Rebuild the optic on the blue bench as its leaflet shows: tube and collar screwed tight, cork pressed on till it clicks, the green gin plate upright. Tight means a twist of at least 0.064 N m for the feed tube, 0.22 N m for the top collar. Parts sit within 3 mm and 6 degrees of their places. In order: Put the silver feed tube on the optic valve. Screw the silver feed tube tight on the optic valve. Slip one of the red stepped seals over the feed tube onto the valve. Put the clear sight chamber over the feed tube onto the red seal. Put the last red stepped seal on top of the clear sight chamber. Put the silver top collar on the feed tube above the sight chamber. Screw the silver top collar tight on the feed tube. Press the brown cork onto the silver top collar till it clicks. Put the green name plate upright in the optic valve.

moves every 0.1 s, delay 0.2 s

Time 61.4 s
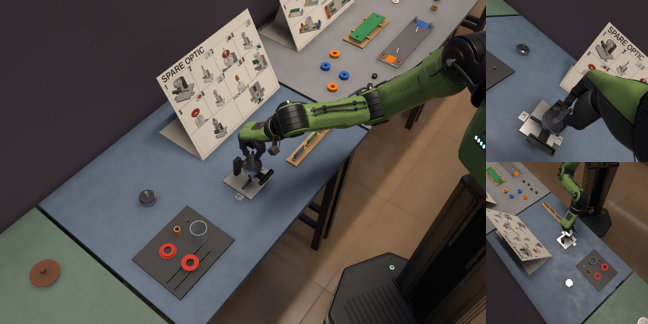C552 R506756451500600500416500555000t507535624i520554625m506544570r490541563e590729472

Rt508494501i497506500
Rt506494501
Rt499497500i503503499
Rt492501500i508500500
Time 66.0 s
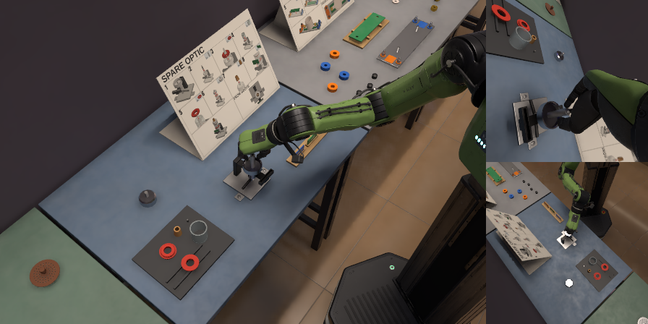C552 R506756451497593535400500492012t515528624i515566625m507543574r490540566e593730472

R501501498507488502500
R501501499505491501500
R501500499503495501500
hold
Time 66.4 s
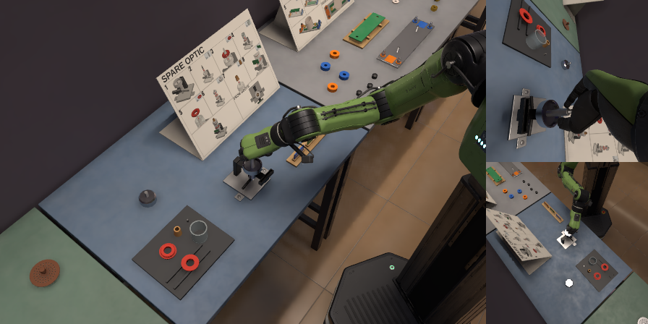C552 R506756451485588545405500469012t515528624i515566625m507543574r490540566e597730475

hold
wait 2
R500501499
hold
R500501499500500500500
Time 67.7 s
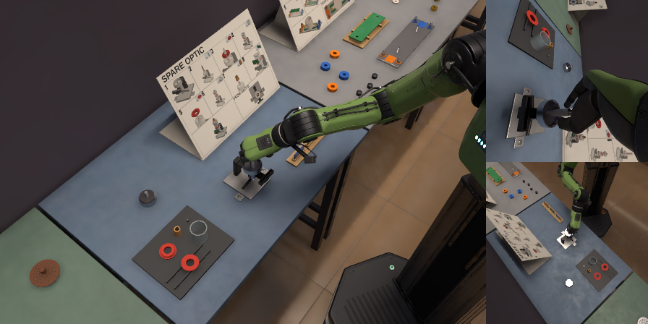C552 R506757451484587546406500466011t515528624i515565626m507543574r490540566e598730475

Rt500503500i501494500
Rt500504500i501494500
R500500500499501500500t500502499i500495498r500500499
R500500500498504499500t501511497i502487495m500500498r500500498
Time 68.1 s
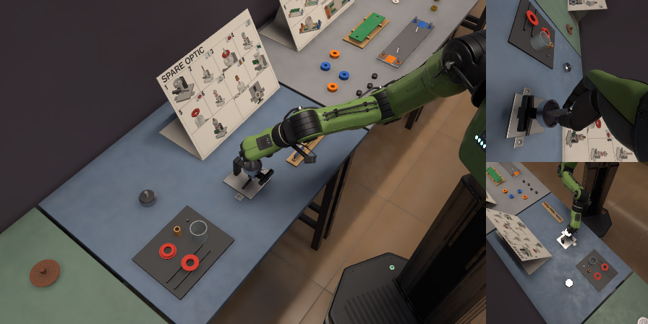C552 R506757451484587546406500466004t515532624i516559626m507543574r490540566e598730475

R500500501496508498500t502519493i504480491m500500497r500500497
R499499501493512498500t502522492i504477490m500500497r500500497
R499499501492514499500i503477490m500500497r500500497
R500499500492515499500m500500497r500500497
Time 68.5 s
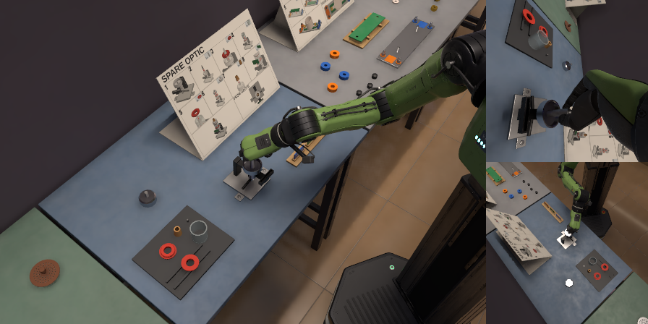C552 R506757451487589544404500472001t515534624i518557626m507543572r490540564e596730474

R500499501492516499500t504522492m500500497r500500497
R500499502492516499500m500500497r500500497
R500499502492516500500
R500499502492515500500t507522491m500500497r500501497
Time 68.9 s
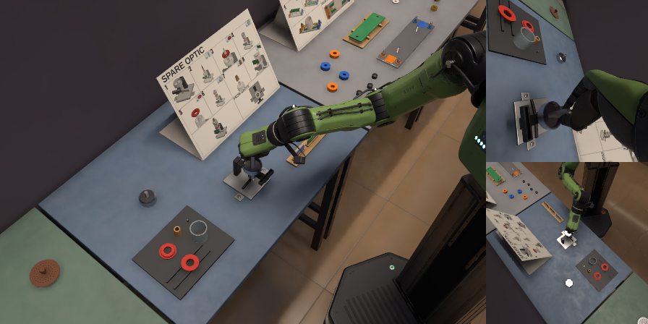C552 R506757451497594534400500493001t513534624i516556625m507543569r490540561e593730472

R501499502492516501500
R501499502492516501500t509522492i504479491m500500497
R501499503492516502500m500501498r500501499
R501499503493516502500
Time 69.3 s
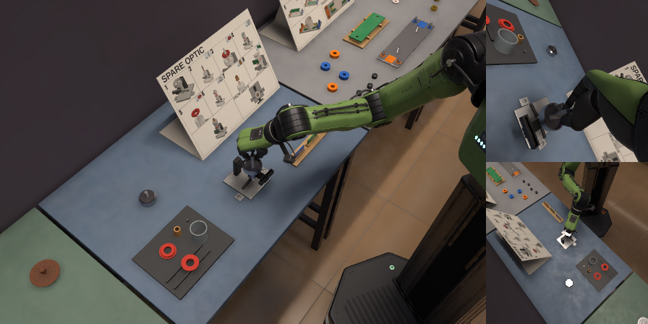C552 R506757451503597522401500516001t511534624i516556625m507544565r490541557e591729471

R502499503493515502500t511523491m500501499r500502499
R502499502492515503500
R502499501492515504500
R502499501492515504500
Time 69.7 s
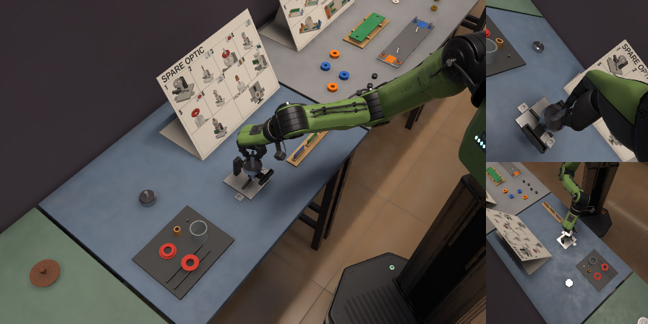C552 R506757451504599510407500538001t511534624i517556625m507545563r490542556e590729472

R501499501493513504500
R501499500495510504500
R500499498496506503500t511521492
hold
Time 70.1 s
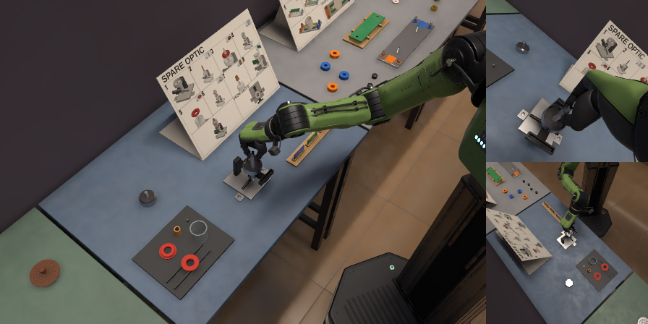C552 R506757452499600498418500558000t512535623i516556625m507545563r490543556e591729473

hold
Rt510518494i503483493
R499498497t504508498i501493497
Rt500499500i499500500
Rt500498500i499501500
Rt501497500i500502500
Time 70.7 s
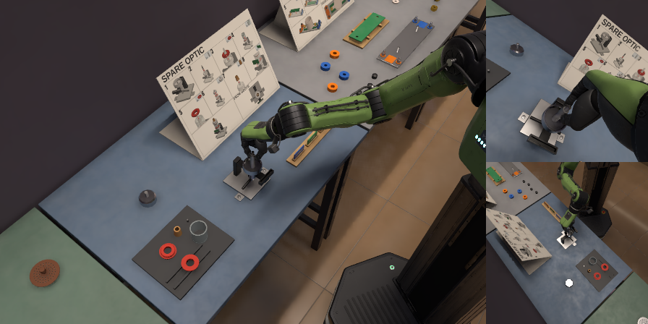C552 R507757452497600496421500561000t512535623i517556626m507545563r490543556e591729473

R500499499t501496500i500503500
R500499500500500500500t502494500i499507499m500498503r500498504
R500500500t503495500i499507499m500498505r500499505
Rt502498501i499505500m500499507r500499505
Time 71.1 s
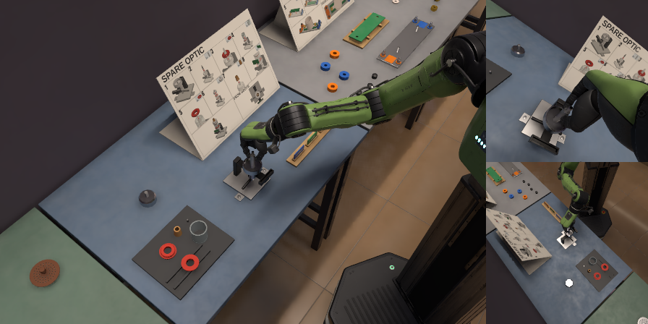C552 R506756451497600496421500561006t512531624i516560626m507545563r490543556e591729473

Rr500499505
Rt500497501i499505501
Rt500486502i499516502m499500502
Rt501472501i500528501m499500502r500500501
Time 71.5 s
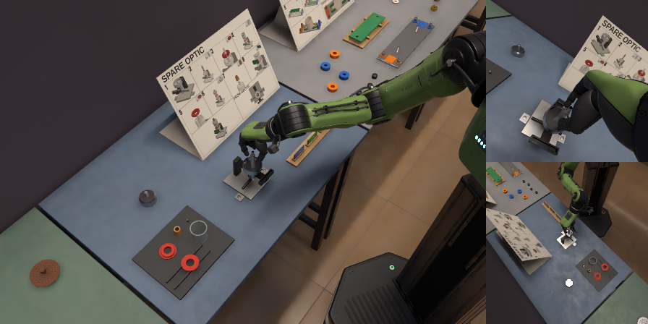C552 R506756451497600496421500561013t514527624i515567626m507543570r490541562e591729473

Rt501470499i500529498m500500502r500500502
Rt501475497i501522496m500500503
hold
hold
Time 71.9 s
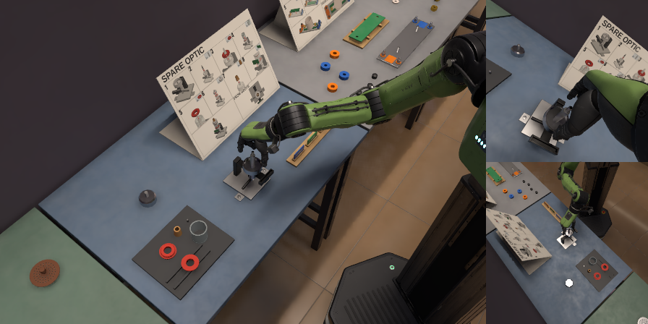C552 R506756451497600496421500561052t515502626i514595627m506543572r490541564e591729473

hold
R496491495t500506501i500497501
R490484488499498501500t500515501i500488501
R480487475497493502500t500515499i500488501
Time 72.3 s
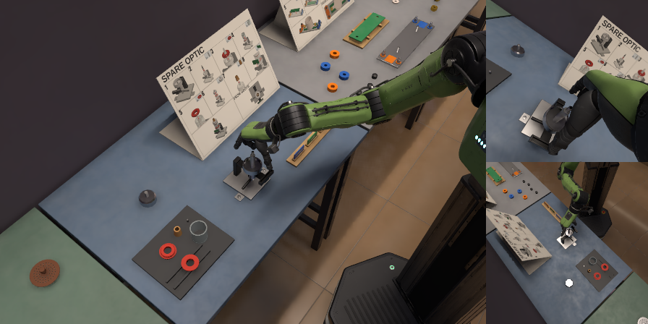C552 R506756451497600496421500561071t515488623i515605624m506543574r490541566e591729473

R472496464496487503500t500511495i500488497
R467499458495486503500t500510489i500488488
R466500457495487503500t500503494i500494492
R466500456494489504500t500503494i500497492
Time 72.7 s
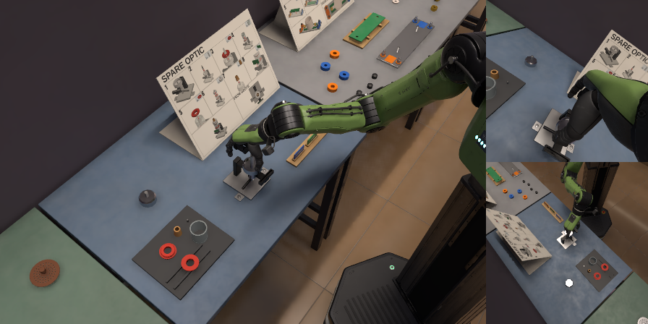C552 R499752442495600492415500553047t515505623i515591625m506543574r490541566e585730465

R467500457494490504500t500502498i500499500
R467499458494492503500t500508498i500493500m500500498r500500499
R469499460495493502500t500502499i500498500m500501500r500499500
R475500467496495502500t500505499i500495498m500500498r500500499
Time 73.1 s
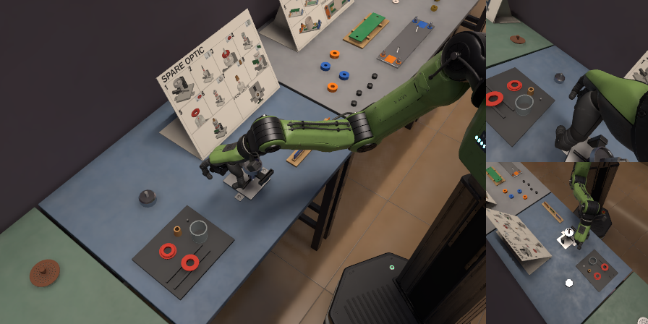C552 R484752423493598483407500537037t515511614i515582615m506543574r490541566e576729449

R483500477497497502500t500508498i501492497m500500497r500500497
R492500489t500510498i501490497
R498499497499500501500t500495498i500506498m500500502r500500502
R500500500t500494500i500507500m500500503r500500503
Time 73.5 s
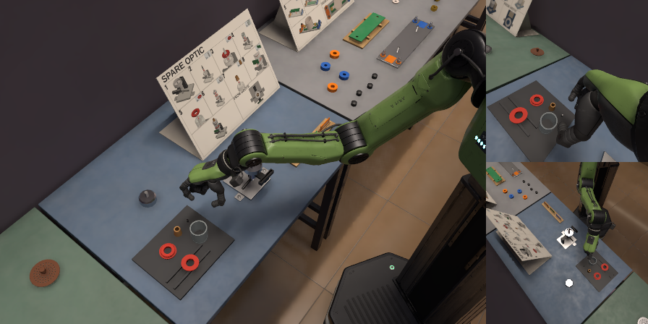C552 R473752409493597476405500530026t515518613i516575614m506543572r490541564e568726437

R500500500500500500500t500491499i499508499
Rr500500501 B501500500
R500500500 B510500500
Ri500501500 B525500500
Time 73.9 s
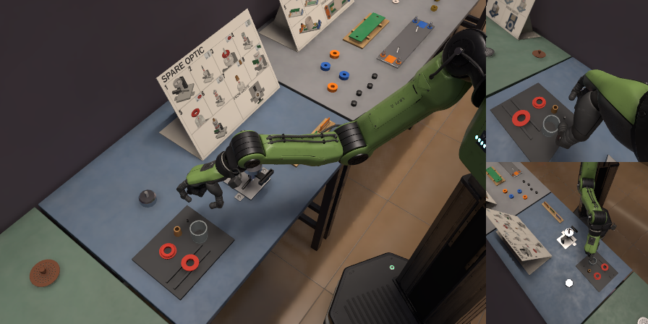C552 R473752408492597475404500529031t515515611i516579612m506543574r490541566e568725437

B540500500
B547500500
B546500500
B537500499
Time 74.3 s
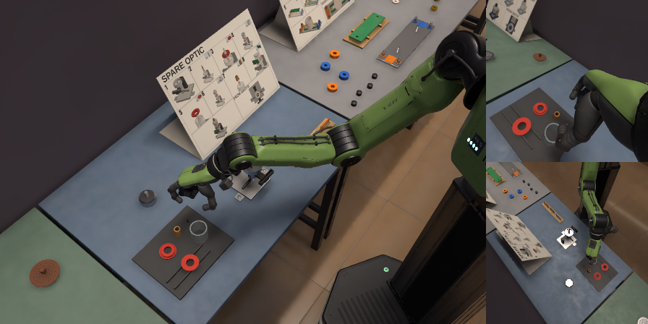C552 R465751405492596475404500529034t515513610i515580611m506543574r490540566e559725433

B521500499
hold
hold
hold
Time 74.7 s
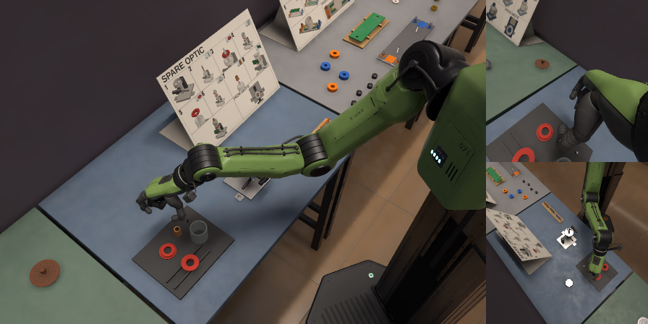C552 R449752399493597475404501530034t515513610i515581611m506543574r490540566e545725428

hold
hold
hold
hold
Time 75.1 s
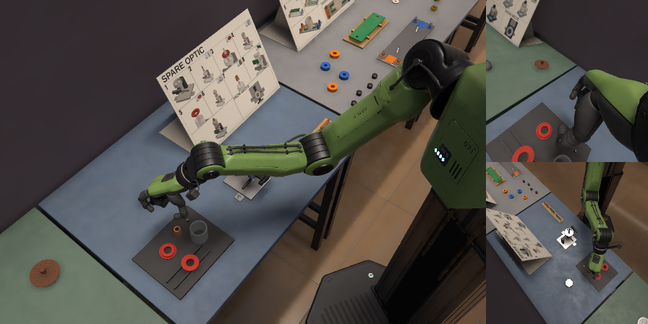C552 R450751400492597475404500530034t515513610i515581611m506543574r490540566e545725428

R501501500
R501512500
R500525499500499500500
R500537497500498500500
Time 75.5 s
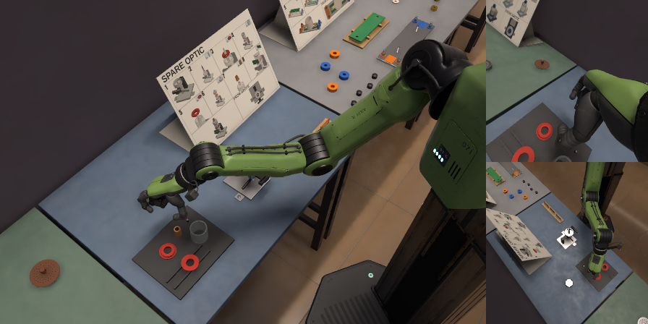C552 R450752400492597475404500530034t515513610i515581611m506543574r490540566e545725428

R500543496500497500500
R500538496500497500500
R500526496500497500500
R500513497
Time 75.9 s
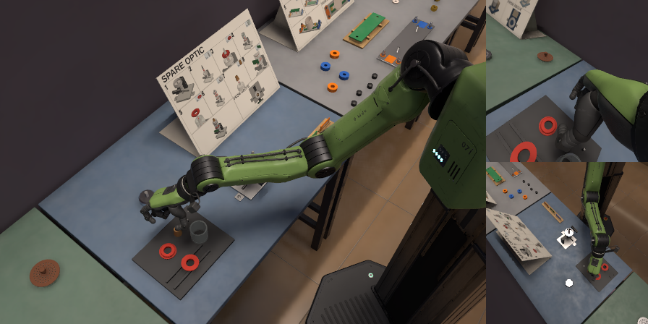C552 R450766399494597475404501527034t515513610i515581611m506543574r490540566e547727427

R500505499
hold
hold
hold
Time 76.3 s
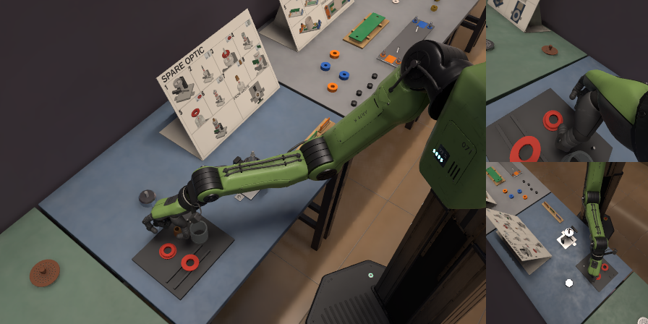C552 R450773397494597475403501524034t515513610i515581611m506543574r490540566e548727426

hold
R500499501
R499499501
hold
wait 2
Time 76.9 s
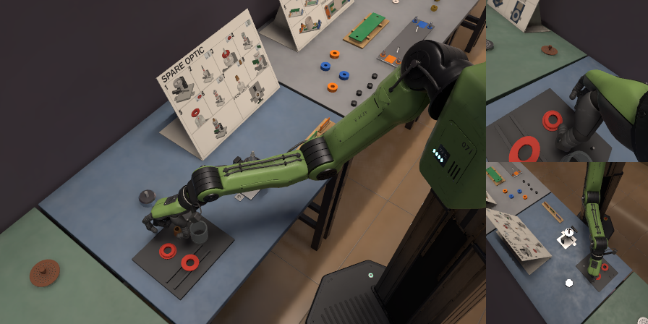C552 R450773398494597475403500525034t515513610i515581611m506543574r490540566e547727426

R500507498500499500500
R499515495500498500500
R498521493500497500500
R497523492500497500500
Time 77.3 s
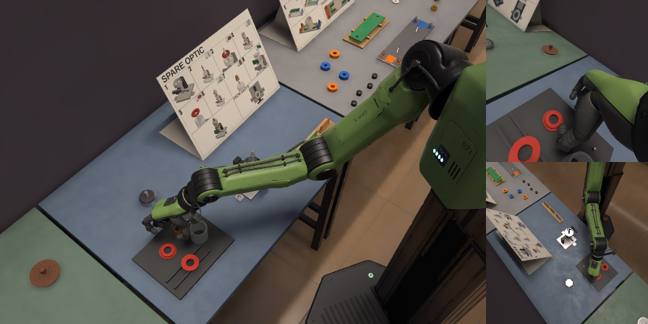C552 R450775397494597475403500524034t515513610i515581611m506543574r490540566e547727426

R498523493
R499520494500498501500
R500515496
R500511498500499500500
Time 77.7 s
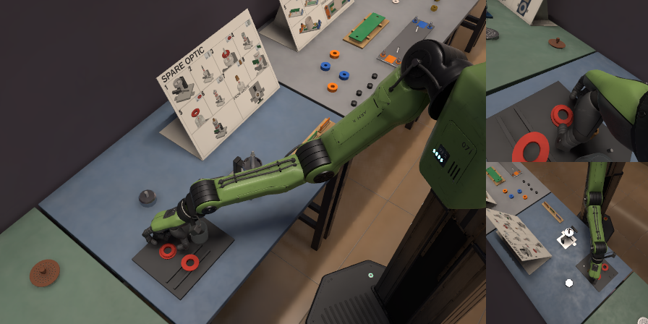C552 R448785394495597475402500520034t515513610i515581611m506543574r490540566e545725422

R500506499
hold
hold
hold
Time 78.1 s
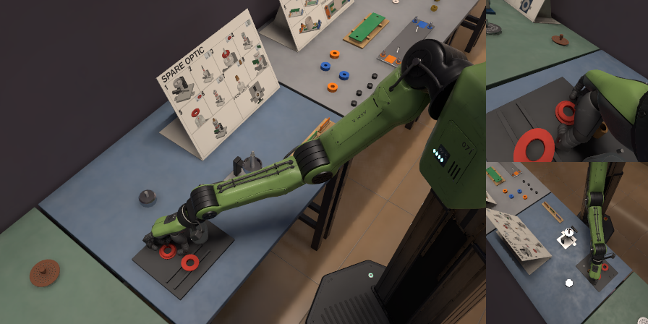C552 R449788393496597475402500519034t515513610i515581611m506543574r490540566e544724421

Rt501505496i501495496
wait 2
Rt500505499i500495499
Rt500505500
Ri500495500
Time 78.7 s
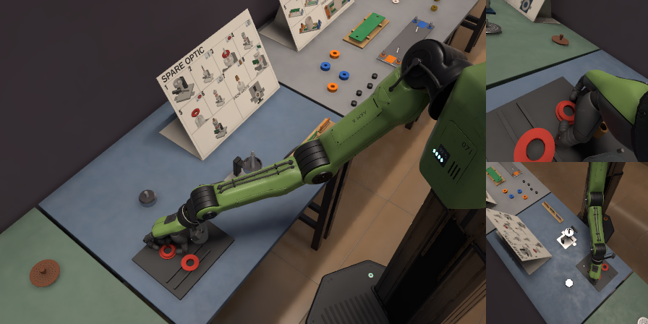C552 R449789393496597475402500519027t516517607i516576607m506543574r490540566e544724421

Ri501495500
Rt501502500
Rt500499500i500499500
Rt500502499i500497499m500500498r500500498
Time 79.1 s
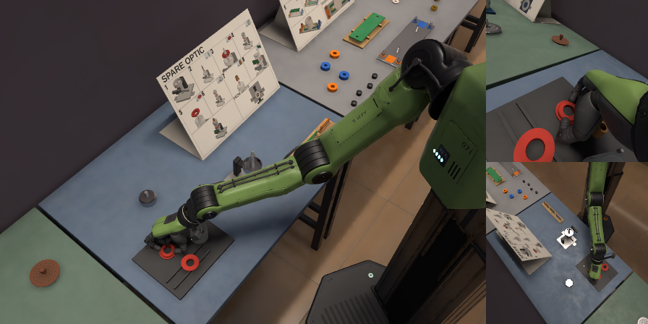C552 R449788393495597475402500519021t516521607i517570608m506543574r490540566e544724421

Rm500500497r500500497
R500501500t500504499i501495499m500500497r500500497
Rm500500497r500500497
Rm500500497r500500497
Rm500500497r500500497
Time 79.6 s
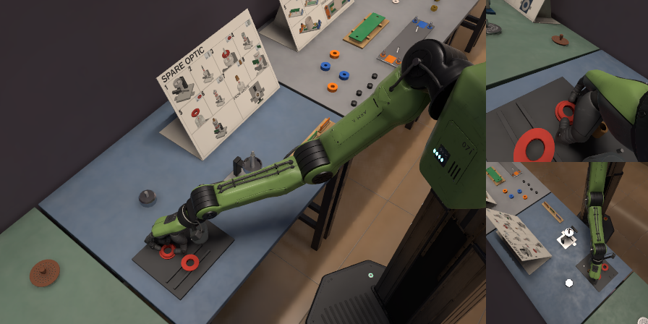C552 R449788393495597475402500519020t517521607i517570608m506543571r490540563e544724421

hold
Rm500500497r500501498
hold
hold
Rm500501499r500501498
